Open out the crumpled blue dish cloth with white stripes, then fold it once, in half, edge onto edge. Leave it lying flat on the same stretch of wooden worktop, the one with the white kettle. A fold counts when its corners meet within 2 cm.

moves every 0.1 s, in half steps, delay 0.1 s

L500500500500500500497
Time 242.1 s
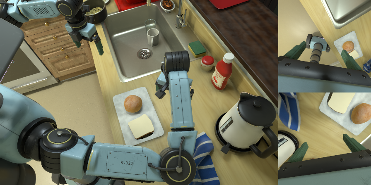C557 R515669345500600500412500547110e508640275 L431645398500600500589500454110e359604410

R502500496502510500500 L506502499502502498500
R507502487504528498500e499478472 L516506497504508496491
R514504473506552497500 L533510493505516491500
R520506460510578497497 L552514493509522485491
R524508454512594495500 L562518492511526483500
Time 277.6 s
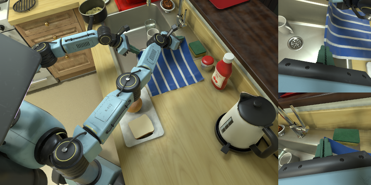C557 R541690452569545556563501422002e472658354 L479694436567573512518500402002e371656407

hold
R503492492498502502500 L501488492500502502500
R506480479497506506500 L504474480
R511464463493510513500 L509454463498504504500
R513454447489514517500 L513442449499506506500
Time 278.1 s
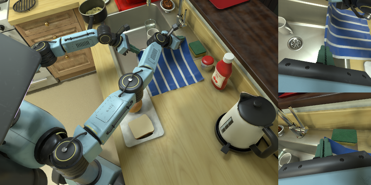C557 R541689450569548554561501421002e476656351 L479691434567574512517500401002e371654407

R518454434488516521500 L518440432499508506500
R523462424488518523500 L523450420501510506500
R527474417488518523500 L526466413499508508500
R526488413486520523500 L528482407499508508500
R526508409486520523500 L528502407499508506500
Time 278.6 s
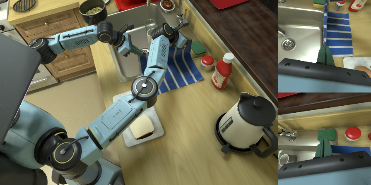C557 R547678429565567536547503412002e492647337 L485677412562578506510500400002e378645401

R526524411488518523500 L528522411499508506500e531498469
R528538413490516521500e536504449 L529540417499508506500
R527548421491514517500e532510453 L525548425500508504500
R522556432491510515500e526516459 L520556434500506504500
R517562444493508513500 L515560442
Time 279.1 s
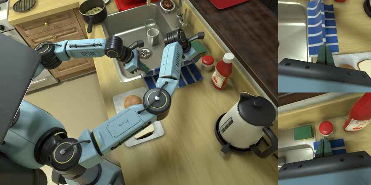C557 R553685408556580521533502406002e499648326 L492685391559581502503500400002e385646394

R516558452495508509500 L514562451498502502500
R511554461496506504500 L514558457
R507550469498502502500 L509550465500502500500
R508544475 L506540475
R505530486 L505528484
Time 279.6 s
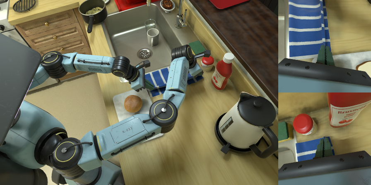C557 R557702395551585515528500404002e504655316 L495702378557582500500500400002e390656387

R501518492 L503518492
L500508496
R500502500 L500504498
hold
L500500500
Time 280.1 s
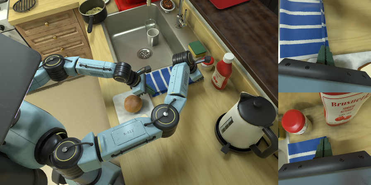C557 R557705393551585515528500404002e504656315 L496705376557582500500500400002e390657386

R500500500500500500518 L500500500500500500518
hold
L500500500
hold
R500498500 L500498500
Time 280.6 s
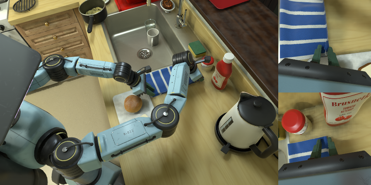C557 R557705393551585515528500404020e504656315 L496705376557582500500500400020e390657386

R498490498 L498488500
R494476497500500500507 L494476501500500500507
R490456497 L490456501e491470515
R486438497500500500506 L486440503500500500507e488460519
R477424492 L477426508
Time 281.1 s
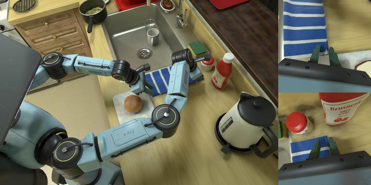C557 R556700393551585515528500404027e505654314 L495700376557582500501500400027e389654388

R473416486500500502505 L469416515500500500505
R472416482 L467416515
R474422484 L469424513
R483444489 L479446510
R489466495 L487466507
